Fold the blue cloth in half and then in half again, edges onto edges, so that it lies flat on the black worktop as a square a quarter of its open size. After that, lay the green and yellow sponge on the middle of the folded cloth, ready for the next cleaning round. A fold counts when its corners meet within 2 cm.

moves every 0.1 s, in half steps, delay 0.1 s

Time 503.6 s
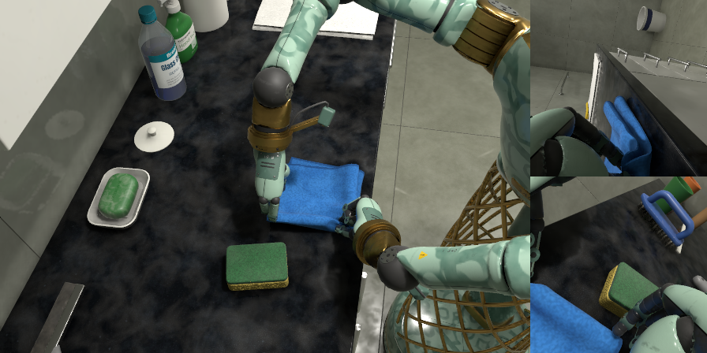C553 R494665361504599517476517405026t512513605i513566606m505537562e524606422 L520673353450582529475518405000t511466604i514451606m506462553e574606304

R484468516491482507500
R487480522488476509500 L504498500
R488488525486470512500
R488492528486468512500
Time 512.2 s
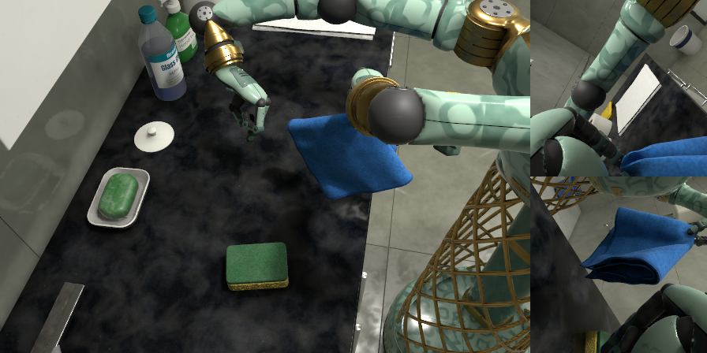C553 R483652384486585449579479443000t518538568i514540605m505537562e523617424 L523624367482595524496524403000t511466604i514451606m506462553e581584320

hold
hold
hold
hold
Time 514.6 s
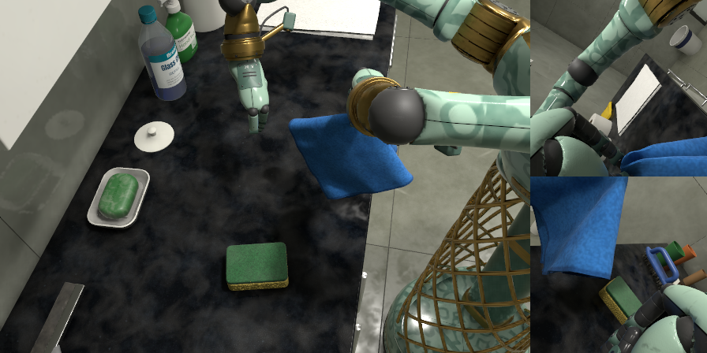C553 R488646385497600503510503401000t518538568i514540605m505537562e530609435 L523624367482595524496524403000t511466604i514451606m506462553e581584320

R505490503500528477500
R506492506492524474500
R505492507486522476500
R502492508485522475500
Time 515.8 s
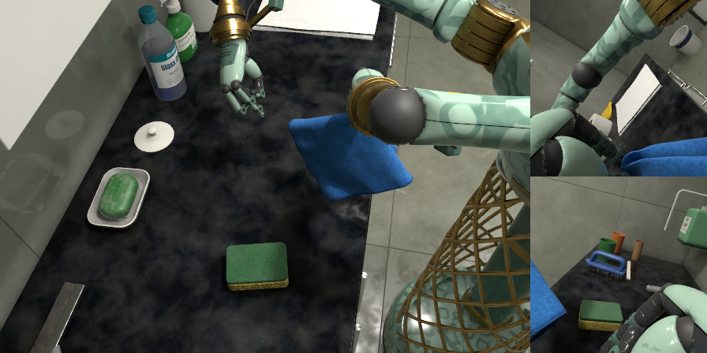C553 R489641389547582466457488411000t518538568i514540605m505537562e530612436 L523624367482595524496524403000t511466604i514451606m506462553e581584320

R506494506485522475500
R508494507485522475500
R508494507483522474500
R508494507483522474500
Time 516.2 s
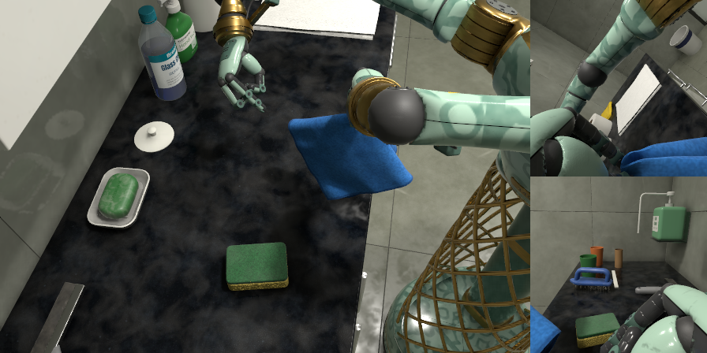C553 R489639390555566449441487421000t518538568i514540605m505537562e531614439 L523624367482595524496524403000t511466604i514451606m506462553e581584320

R508494507485520475500
R509494505485520475500
R509494505483520474500
R511498502480518474500
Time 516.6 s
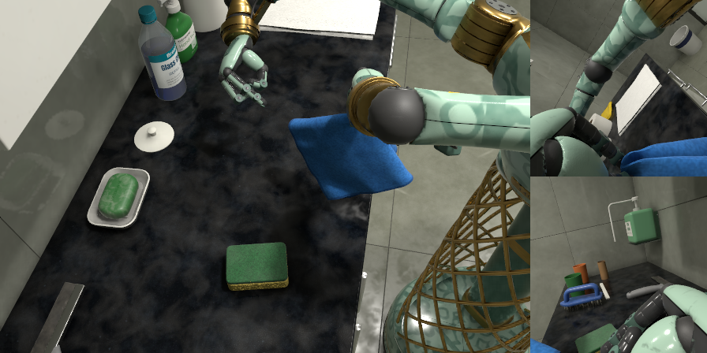C553 R489638391557548433427492432000t518538568i514540605m505537562e535617443 L523624367482595524496524403000t511466604i514451606m506462553e581584320

R514502496477512475500
R519508488475504476500
R522516483471498478500
R525520477469492482500
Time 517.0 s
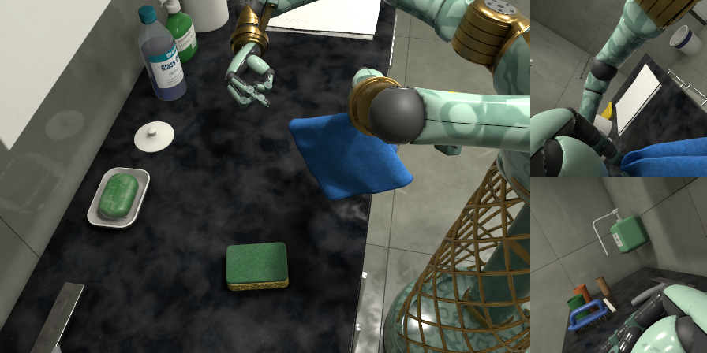C553 R492638389559524423421495439000t518538568i514540605m505537562e537619445 L523624367482595524496524403000t511466604i514451606m506462553e581584320

R526520476471488483500
R523518476473488487500
R521516480475492488500
R518514485480494491500
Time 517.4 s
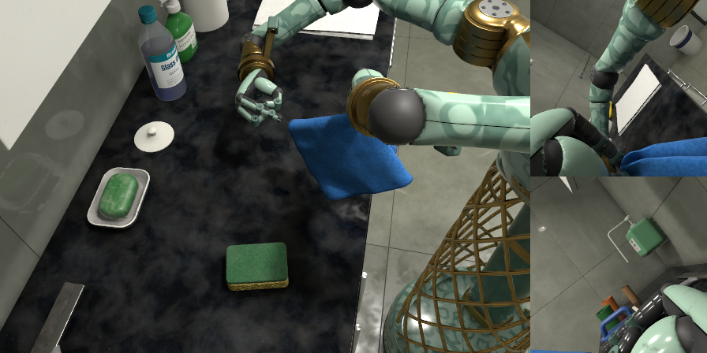C553 R496642385566500425425490434000t518538568i514540605m505537562e533622441 L523624367482595524496524403000t511466604i514451606m506462553e580585320

R515508490487494495500
R510502494
hold
hold
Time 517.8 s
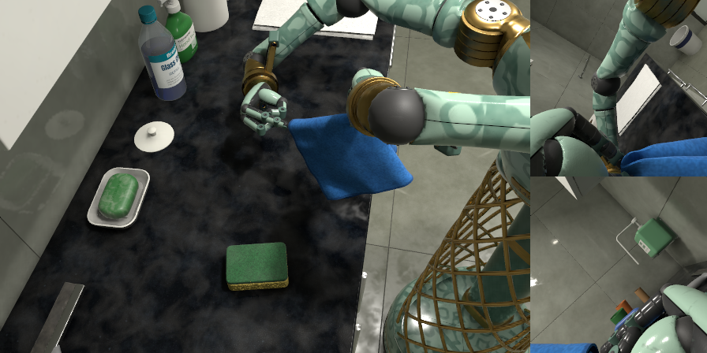C553 R498644383568491427427487433000t518538568i514540605m505537562e531624438 L523624367482595524496524403000t511466604i514451606m506462553e581584320

hold
hold
R506496497
hold
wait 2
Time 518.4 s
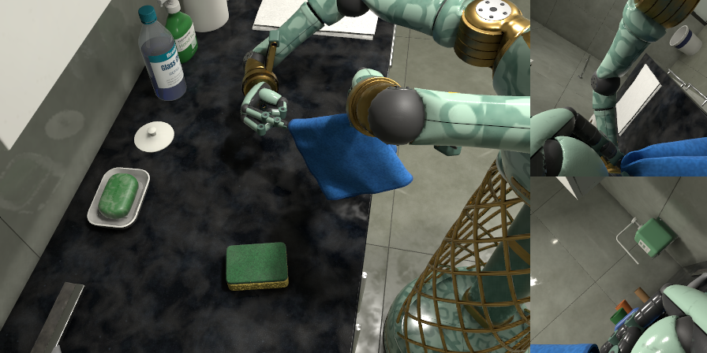C553 R498643383568491427427488433000t518538568i514540605m505537562e531624438 L523624367482595524496524403000t511466604i514451606m506462553e581584320

R510504499
R513508498
R514506496
R516502493
R517500494
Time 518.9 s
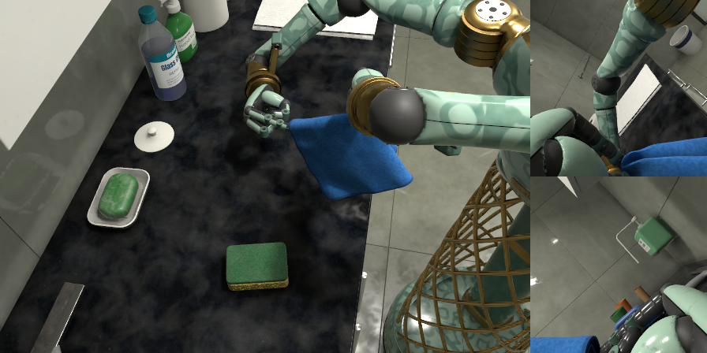C553 R499645383568491427427488433000t518538568i514540605m505537562e531624438 L523624367482595524496524403000t511466604i514451606m506462553e581584320

R516500493
R516498493
R516498493
R516500493
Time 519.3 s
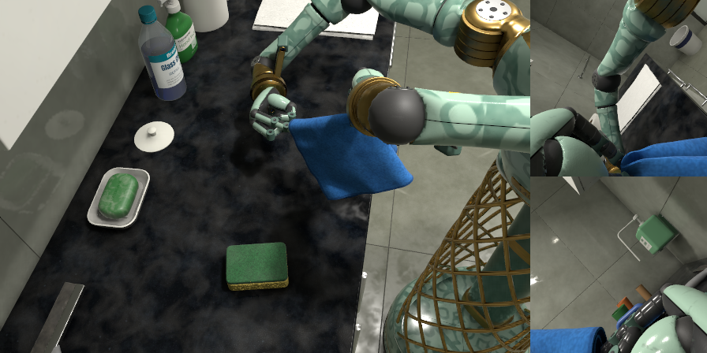C553 R502645381568491427427488433000t518538568i514540605m505537562e532624440 L523624367482595524496524403000t511466604i514451606m506462553e581584320

R516500493
R516498493
R515498495
R513498494
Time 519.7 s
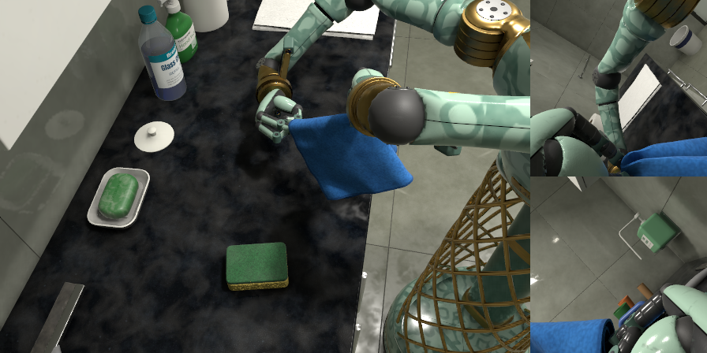C553 R504645380568491427427488433000t518538568i514540605m505537562e534623441 L523624367482595524496524403000t511466604i514451606m506462553e580584320

R514498492
hold
hold
R504500500
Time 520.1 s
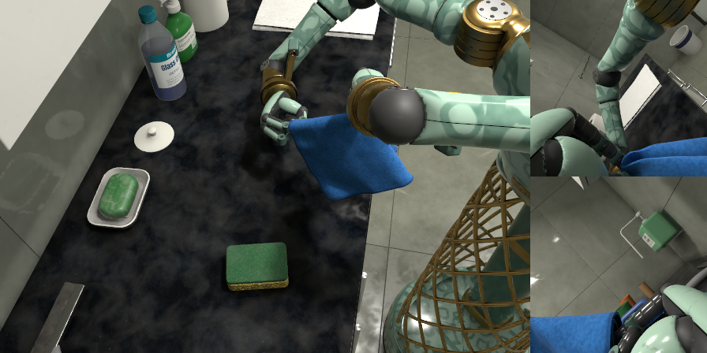C553 R506645379568491427427488433000t518538568i514540605m505537562e535623442 L523624367482595524496524403000t511466604i514451606m506462553e580585320

hold
R504496500 L506500501
R502486504 L509502508501500505500
R499476509 L512504514500500512500
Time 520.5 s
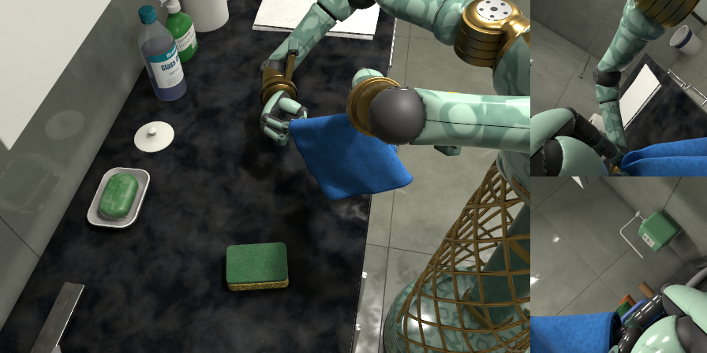C553 R506645379568491427427488433000t518538568i514540605m505537562e535623442 L523624367482595524496524403000t511466604i514451606m506462553e580585320

R496472514502500501500 L515506518501502514500
R495472516503500502500 L515508522502506517500
R496474519506500506500 L514510524503506518500
R495476520508500507500 L514512527502506520500e502494508
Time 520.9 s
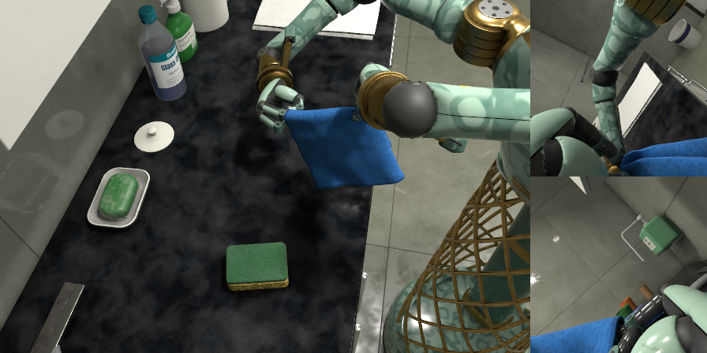C553 R504640382568493427427488433000t518538568i514540605m505537562e537622444 L525625371473593525492524403000t511466604i514451606m506462553e583582319

R496476519508498507500 L514514527502506520500e502496508
R499476518508498507500 L514514527502506520500
R503476515508498507500 L514514527504506521500
R505474512506498506500 L515514525505504519500
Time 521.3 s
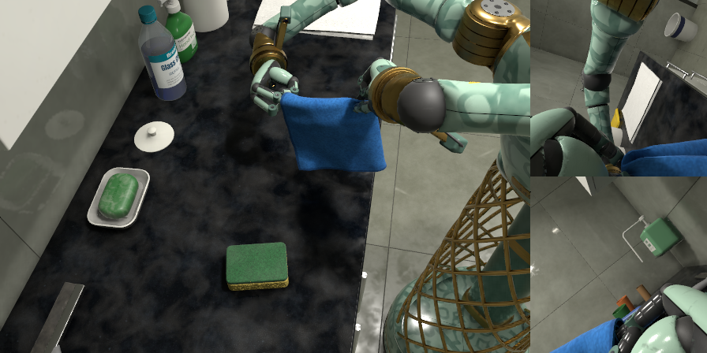C553 R503636386569500428428488431000t518538568i514540605m505537562e539621446 L526628378461588528484523404000t511466604i514451606m506462553e585580319

R507478509506498506500 L513512521504504516500
R506484506504498505500 L510510515504504514500
R505490503502498504500 L507506509
hold
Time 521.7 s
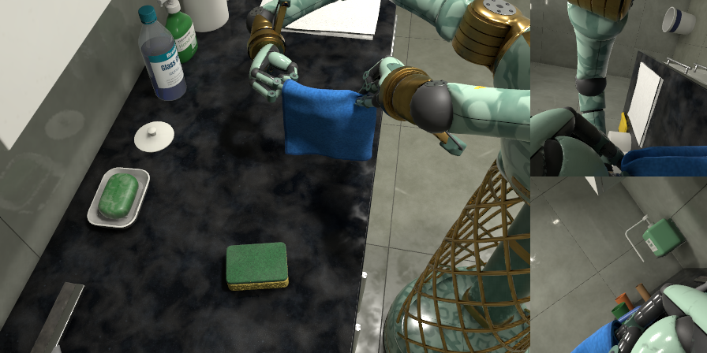C553 R503631389570507429430488430000t518538568i514540605m505537562e540621448 L528630383451581532478524405000t511466604i514451606m506462553e584581317

hold
hold
hold
hold
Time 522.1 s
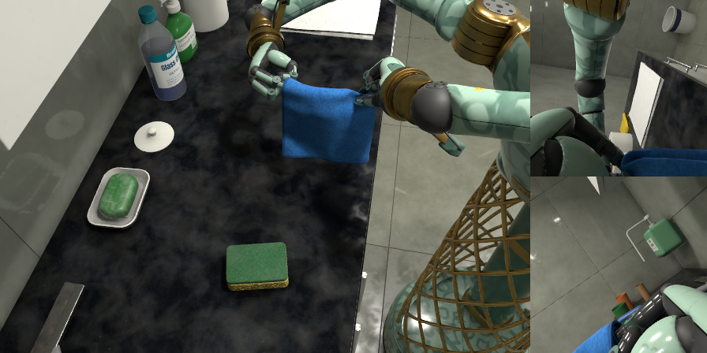C553 R503631389570507429430488429000t518538568i514540605m505537562e540621447 L528630383450581532478524405000t511466604i514451606m506462553e584581316

hold
L504498498
hold
hold
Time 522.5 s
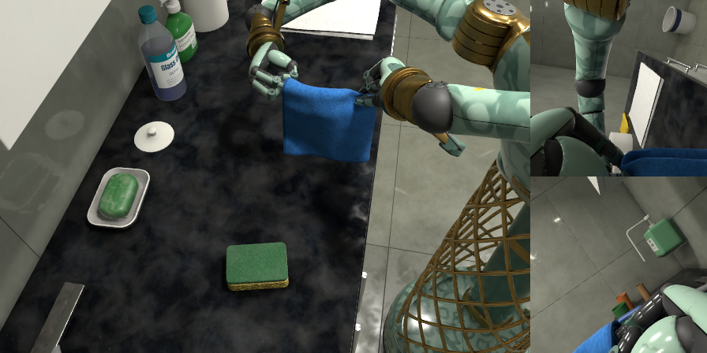C553 R503631389570507429430488429000t518538568i514540605m505537562e540621447 L528630383451581532478524406000t511466604i514451606m506462553e584581316

hold
hold
hold
hold
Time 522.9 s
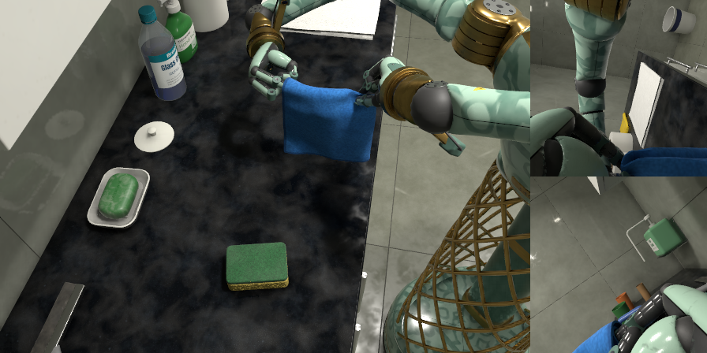C553 R503631389570507429430488429000t518538568i514540605m505537562e540621447 L528630383451581532478524405000t511466604i514451606m506462553e584581316

hold
hold
hold
hold
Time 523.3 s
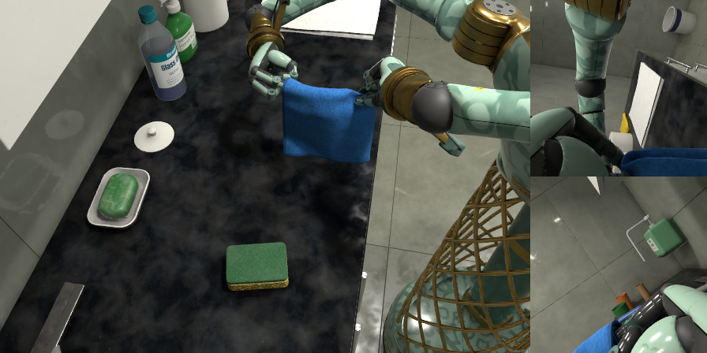C553 R503631389570507429430488429000t518538568i514540605m505537562e540621447 L528630383451581532478524405000t511466604i514451606m506462553e584581316

hold
hold
R510502518501502498500 L509504517505500499500
R517506538503504499500 L515510537513500498500
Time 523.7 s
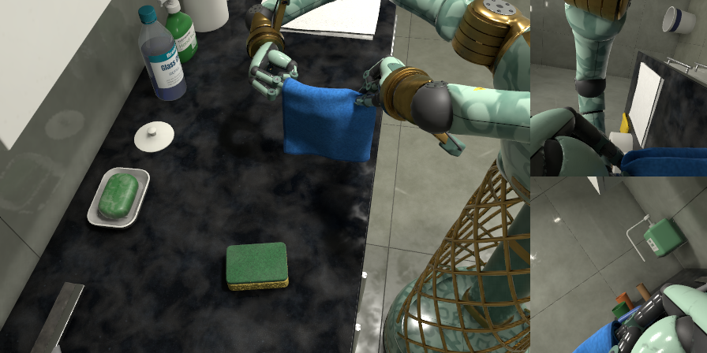C553 R503631389570507429430488429000t518538568i514540605m505537562e540621447 L528630383451581532478524405000t511466604i514451606m506462553e584581316

R521510552504506500500 L519514551518502497500
R522512557504508500500 L521514554519502495500
R521512559505508499500e521498515 L520514556519502495500
R520512556505506499500 L520514553521502496500
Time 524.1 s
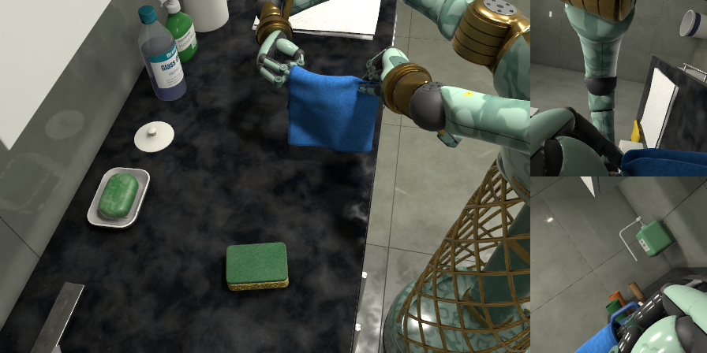C553 R506633399567509426427490433000t518538568i514540605m505537562e547622452 L531633393453578542478535409000t511466604i514451606m506462553e579587317

R520510549508506498500 L517512547518502497500
R515510537512506495500 L515512537515500497500
R510516515512506495500 L511518513
R504522489512504495500 L504526489
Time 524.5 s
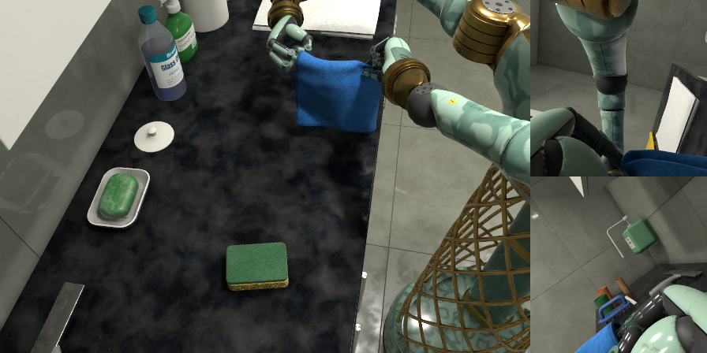C553 R508636410563512423423496436000t518538568i514540605m505537562e552622455 L533635404456573552478547415000t511466604i514450606m506462553e573597317

R498526468512502495500 L497528470497500501500
R494528459510502494500 L493528461493500500500
R492524451509502496500 L492526454490500501500
R490520446509500496500 L491524448489500503500
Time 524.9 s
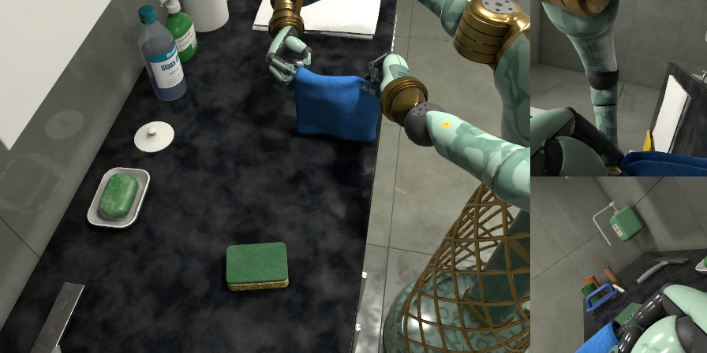C553 R507642405562516423422504438000t518538568i514540605m505537562e551622454 L532641400455574551478546414000t511466604i514450606m506462553e573600314

R489518443509498496500 L491520444489500503500
R490518441512500495500 L489518443489500503500
R490516441512500495500 L489518443489500503500
R489516443512500495500 L489520443489500503500
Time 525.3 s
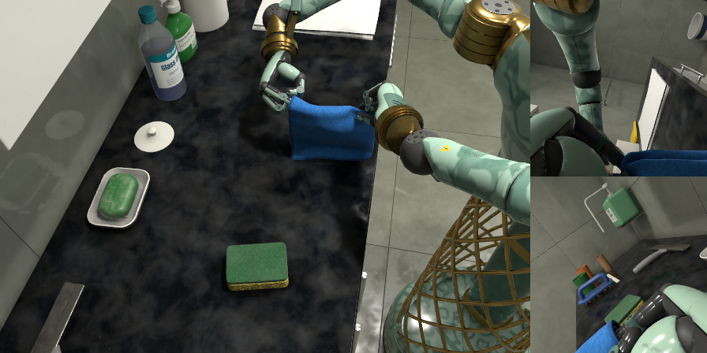C553 R504647393563520425422512438000t518538568i514540605m505537562e546621452 L529646388454576545477539411000t511466604i514450606m506462553e575598309

R488520445516502496500 L490522446489500503500
R490524446519502495500 L491524448489500503500
R493526449522504494500 L492528451491500504500
R492528451525504494500e473500475 L492530454492500502500
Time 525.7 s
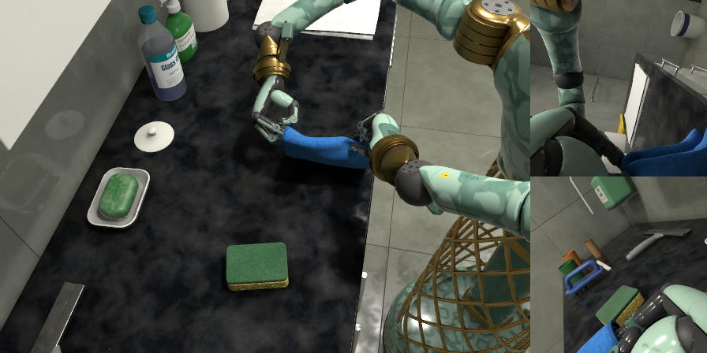C553 R501652381564526427423522440000t518538568i514540605m505537562e540620447 L526651376452579539476532408000t511466604i514450606m506462553e576597306

R492526454527506493500e471502474 L493530457490500501500e499504506
R494526455529506494500 L492528458492500502500e496500511
R494528459531508495500 L494530462492500502500e494508506
R494528462534510494500 L495532465492498502500
